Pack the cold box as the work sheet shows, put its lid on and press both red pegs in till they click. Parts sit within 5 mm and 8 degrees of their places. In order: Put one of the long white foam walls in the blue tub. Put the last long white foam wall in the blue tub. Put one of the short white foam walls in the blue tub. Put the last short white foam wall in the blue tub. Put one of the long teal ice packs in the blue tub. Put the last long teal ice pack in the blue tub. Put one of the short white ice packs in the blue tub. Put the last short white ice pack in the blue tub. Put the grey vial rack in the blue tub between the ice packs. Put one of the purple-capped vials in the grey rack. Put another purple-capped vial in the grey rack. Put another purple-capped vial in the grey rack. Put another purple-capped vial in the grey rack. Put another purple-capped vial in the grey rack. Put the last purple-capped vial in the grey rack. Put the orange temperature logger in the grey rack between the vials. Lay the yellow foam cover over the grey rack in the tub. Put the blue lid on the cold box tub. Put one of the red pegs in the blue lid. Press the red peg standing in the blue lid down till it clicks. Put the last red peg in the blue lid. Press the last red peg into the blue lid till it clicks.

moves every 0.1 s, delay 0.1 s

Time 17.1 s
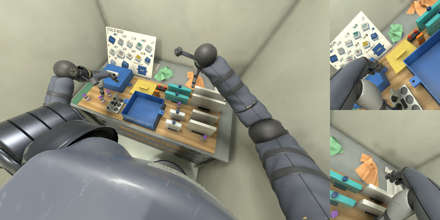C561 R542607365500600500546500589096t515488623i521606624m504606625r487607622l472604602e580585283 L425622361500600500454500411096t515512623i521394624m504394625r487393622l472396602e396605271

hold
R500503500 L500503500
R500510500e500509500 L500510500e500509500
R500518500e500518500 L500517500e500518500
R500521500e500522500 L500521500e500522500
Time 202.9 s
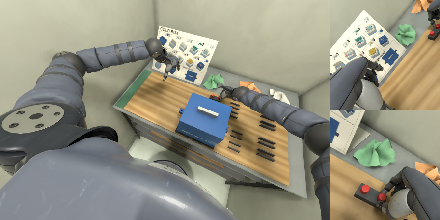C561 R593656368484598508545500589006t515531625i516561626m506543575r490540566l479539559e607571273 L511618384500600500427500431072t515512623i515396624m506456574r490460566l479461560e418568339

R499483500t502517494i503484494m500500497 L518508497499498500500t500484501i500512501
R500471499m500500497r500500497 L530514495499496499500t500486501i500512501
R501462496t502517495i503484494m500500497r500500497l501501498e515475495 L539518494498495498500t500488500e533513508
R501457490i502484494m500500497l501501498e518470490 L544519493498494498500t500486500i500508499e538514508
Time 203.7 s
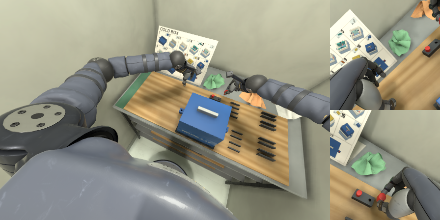C561 R592630361484598509545499589004t515533624i516560625m506544567r490540560l479540554e619555265 L538630379505600495437499422033t515484624i515418626m506456574r490460566l479461560e442577343

R493475457e520486468 L543521492499494497500i500504500
R493480454m500500497l500501498e518489467 L543522493499493497500t501495499i501508499l500500499
R493482453499499501500e516488467 L543521494499493498500t500499500i500502500l500501500
R493483453m500501498r499501499l500501499 L543519494499494497500
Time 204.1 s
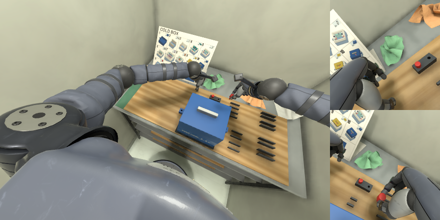C561 R588617340484598508544499590004t515533624i516560625m506544564r490541557l479541551e629547247 L560641376510599493446500416025t515481624i516425625m506456574r490460566l479461559e466585339

R493484452499499500500 L543519494499494497500
R491490452 L539517495499494497500t500501500
R490503451499499500500r500502499 L531513496500495498500
R492519459e505508474 L519509499500497498500
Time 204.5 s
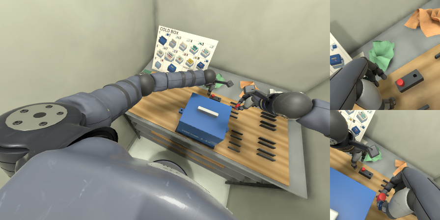C561 R585611319485598508543499590004t515533624i516560625m506545562r490542556l478542551e634546231 L578648373514599492453499412028t515482624i515424626m506456574r490460566l479461560e485587332

R494534473 L508503500
R496539486499499501500
R497535495
R499524499
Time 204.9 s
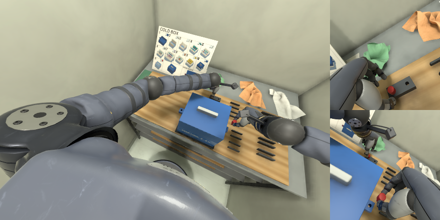C560 R583624309484598507542500591004t515533624i516560625m506545562r490543556l478542551e634552228 L582650373516598492454500411028t515482624i515424626m506456574r490460566l479461560e487587331

L500500500
hold
R500499500
R500500500
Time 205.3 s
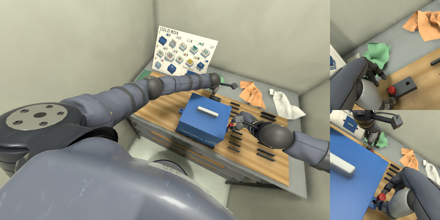C561 R582630309483598507542501591004t515533624i516560625m506545562r490543556l478542551e634555228 L582650373516598492454500411028t515482624i515424626m506456574r490460566l479461560e487587331

R499503501 L500506500
R498507500501500501500 L501516499
R499508500501500502500 L501517499
R500508500 L501508499
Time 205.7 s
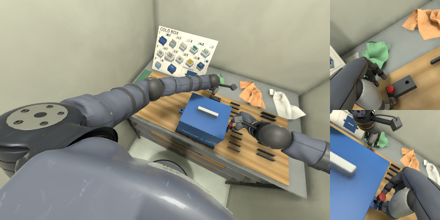C561 R582632309482598508542500591004t515533624i516560625m506545562r490543556l478542551e634557228 L582654373516598492454500411028t515482624i515424626m506456574r490460566l479461560e489589328

R500507500
R499505500e500500502
R500504500e500499502
R501504501
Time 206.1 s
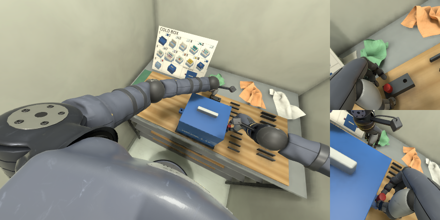C561 R582634309482598508542501591004t515533624i516560625m506545562r490543556l478542551e634558229 L582655373516598492454500411028t515482624i515424626m506456574r490460566l479461560e489589328

R500505501 L500500500
R500505500
R499505499
R499506499
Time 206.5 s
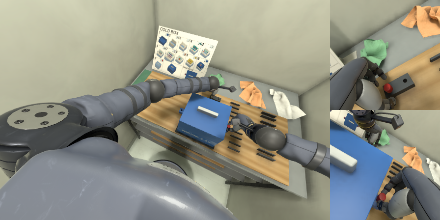C561 R582636309482598508542500591004t515533624i516560625m506545562r490543556l478542551e633558229 L582655373516598492454500411028t515482624i515424626m506456574r490460566l479461560e489589328

R500505499500500500500
R500503499
hold
hold
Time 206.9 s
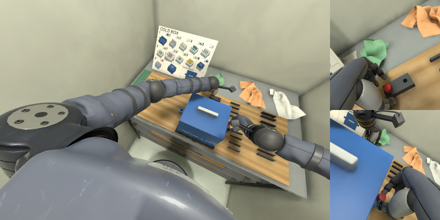C561 R582637309482598508542500591004t515533624i516560625m506545562r490543556l478542551e633559229 L582655373516598492454500411028t515482624i515424626m506456574r490460566l479461560e489589328

Rt502513496i502488496
R499500500t501504499i501496499
Rt500499500i500501500
Rt500498500i500502500
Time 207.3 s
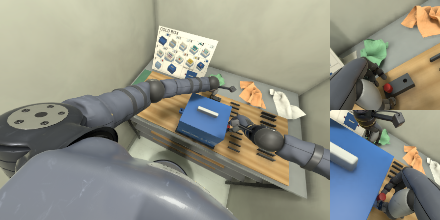C561 R582637309482598508542500591005t515533624i516560625m506545562r490543556l478542551e633559229 L582655373516598492454500411028t515482624i515424626m506456574r490460566l479461560e489589328

R500500499t500497500i500503500
R500498499t500496500i500504500
R500491499t500494500i499507500m500499505r500498504l500499504
R499485498i499505500m500499504l500499503
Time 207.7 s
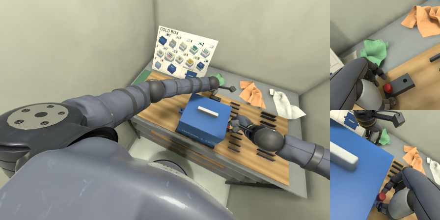C561 R582637309482598508542500591010t515529624i516564625m506545562r490543556l478542551e633559229 L582655373516598492454500411028t515482624i515424626m506456574r490460566l479461560e489589328

R495488492500498499500m500500506r500498507l501498506
R491495487499497498500m500500503r500500504l500500503
R493502489499498498500t500499500r500500504l500500503
R496507494m500500502l500500502
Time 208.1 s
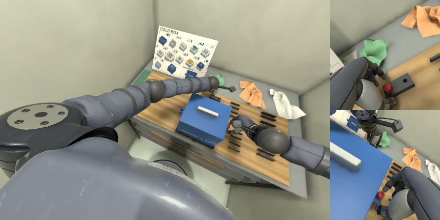C561 R580632306483598507540500592017t515525624i515569626m507544568r490541562l478540556e634557227 L582655373516598492454500411028t515482624i515424626m506456574r490460566l479461560e489589328

R499509498500499500500m500500502r500500502e499502502
R499511499m500500502r500500502e500502502
R499513498m500500502l501500501e499504503
R500515498i500501500m500500502r500499501
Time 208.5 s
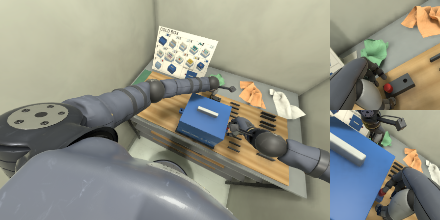C560 R579634305484598508539498592017t515525624i515568625m507544570r490541565l478540558e634558228 L582655373516598492454500411028t515482624i515424626m506456574r490460566l479461560e489589329

R500512499m500500502
Rm500500502l500499501
Ri500502501m499500502
Ri501502502
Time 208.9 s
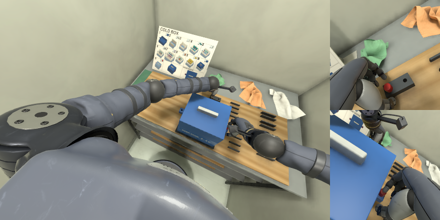C560 R580636305485598509538497592016t515524624i515568624m507543573r490540566l479539560e634559228 L582655373516598492454500411028t515482624i515424626m506456574r490460566l479461560e490589329

Lt500496500i500505500
Ri500503502m500500501 L501502501t500495500i500506500
L500503502i500506500
Ri500504501 Lt500496500i500506500
Lt500496500i500506500
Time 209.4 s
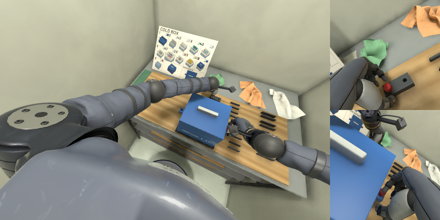C560 R580635305485598510539497592016t515524624i515568625m506543574r490540566l479539560e634559228 L582656373516598492454500411020t515478624i515429626m506456574r490460566l479461560e490589329

Ri500505502 L501501501t500496500i500507500
Lt500496500i500507500
Lt500496500i500507500
Lt500496500i500507500
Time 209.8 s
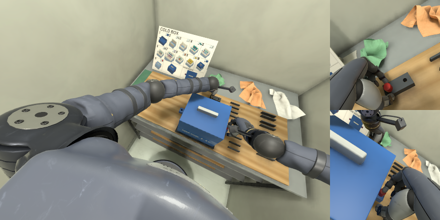C560 R580635305485598510539497592016t515524624i515568625m506543574r490540566l479539560e634559228 L582656373516598492454500411013t515474624i516436626m506456574r490460566l479461560e490589329

Lt500495500i500502499
Ri499506501 Lt500495500
Lt500495500
Lt500497499i501507499
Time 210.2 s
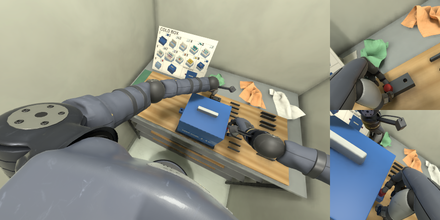C560 R580635305485598510539497592016t515524624i515568626m506543574r490540566l479539560e634559228 L582656373516598492454500411007t515469625i515439626m506456574r490460566l479461560e490589329

Ri500506501 Lt500492497i502514496m500501498r500499498l500499498
Ri500506501 Lt501486495i503521493m500500497r500500497l501500497
L501503502t502484495m500500497l501500497
Ri500507501 L501503502m500500497r500500497l501500497
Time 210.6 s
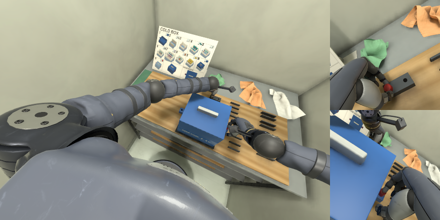C560 R580635305485598510538497592017t515524624i515568625m506543574r490540566l479539560e634559228 L582656373516598492454500411005t515468624i516441626m506456572r490459564l479461558e490589329

Lm500500497r500500497
Li503518493m500500497l500500498
Lm500500497r500500497l500500498
hold
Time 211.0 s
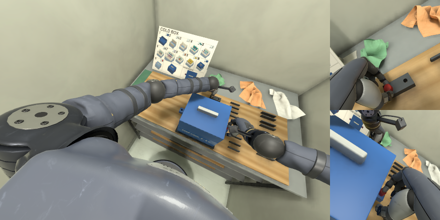C560 R580635305485598510539497592017t515524624i515569625m506543575r490540566l479539560e634559228 L582656374516598492454500411005t515468624i516441626m506456569r491460561l479461555e490589329

R501505498 L501498501m500500497r499499497l500499498
R504491497 L500486501
R511475500i499505501 L500470501m500500497e490489513
R520464505498497499500i500498500 L498456500m500500497r500499499l500499499e487483517
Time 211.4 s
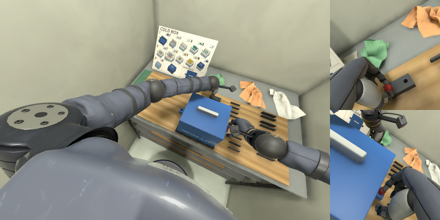C561 R580632303484598507539499592020t515524624i515574626m506543575r490540566l479539560e634555224 L582652373516598492455500411005t515468624i516442626m506456566r490459558l479460552e487587330

R531466511498495497500i500495499 L493449496
R541479518498493496500i500495499 L486449492
R547491523498492495500 L478455487m500499499r500499499l500499499
R549495526499491495500 L470463484
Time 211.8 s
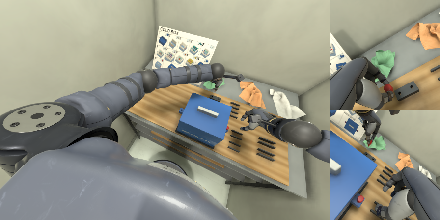C560 R596621310488599504531500595018t515524624i515571626m506543574r490540566l479539560e636547220 L578630371516598493455501411005t515468624i516442626m506456563r490459557l478459552e477581339

R549494526499491495500i500499500e499486507 L462471480499501501500e460494513
R549493524499491494500e499486511 L458478475e457496510
R545493522499491494500e499490512 L455482472e457498507
R537495518500493495500e498494512 L454485471499501501500e457499503
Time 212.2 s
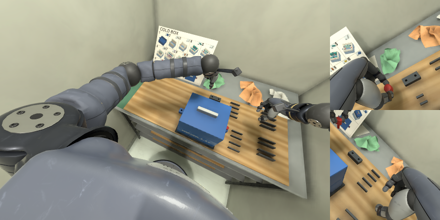C561 R618618320496600500518500598018t515524624i515570626m506543574r490540566l479539560e635541224 L561618361516598492454501411006t515468624i516442626m506455562r490458556l478458551e459580343

R526496514500495497500 L454485471e457497501
R512499507 L455486472e459497499
L456490472499501500500e460497497
L455499473e459498493
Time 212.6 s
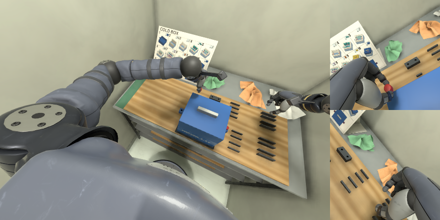C561 R627617325499600500511500599018t515524624i515570626m506543574r490540566l479539560e634540227 L543612350516598492453501411006t515468624i516442626m506455562r490458556l478458551e445579343

L459513476500501501500
L468532482
L480542488499501500500
L490539494
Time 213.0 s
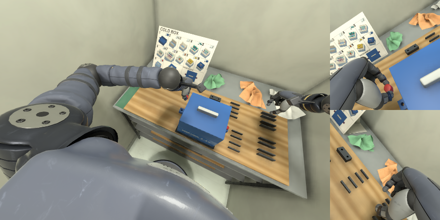C560 R627617325499600500512500599018t515524624i515570626m506543574r490540566l479539560e635540227 L525620340515599492452501412006t515468624i516442626m506455562r490458556l478458551e426582337

L497529499
L500514500
L500504500500500501500
hold
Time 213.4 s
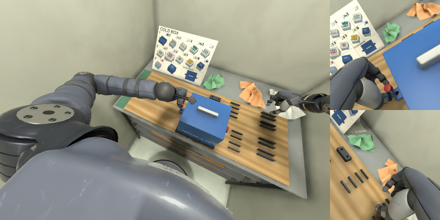C561 R627617325499600500512500599018t515524624i515570626m506543574r490540566l479539560e635540226 L524630339516598492452500412006t515468624i516442626m506455562r490458556l478458551e424585334

hold
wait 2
L500498499
L499498498
hold
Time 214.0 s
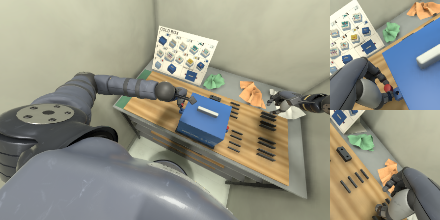C561 R627617325499600500512500599018t515524624i515570626m506543574r490540566l479539560e635540226 L524629339515599492452500412006t515468624i516442626m506455562r490458556l478458551e424585334

hold
L500501500
L503504499500500499500
L505508497
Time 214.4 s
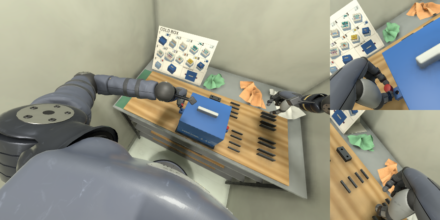C561 R627617325499600500512500599018t515524624i515570626m506543574r490540566l479539560e635540227 L524630339515599492452500412006t515468624i516442626m506455562r490458556l478458551e424585334

L504509498500500499500
L501509499e500500500
L500507500e500499500
L500505500
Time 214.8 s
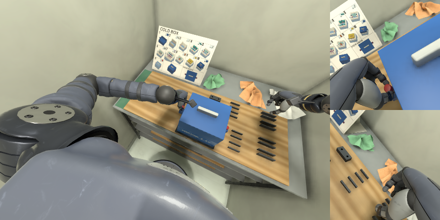C561 R627617325499600500512500599018t515524624i515570626m506543574r490540566l479539560e635540227 L525633338516598492452501412006t515468624i516442626m506455562r490458556l478458551e425587334

L501504499
L501505499
L501505500
L500505500
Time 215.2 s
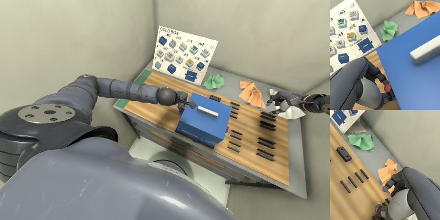C561 R627617325499600500512500599018t515524624i515570626m506543574r490540566l479539560e635540227 L525636338516598492452500412006t515469624i516442626m506455562r490458556l478458551e425588333

L499504500
L498505500
hold
hold
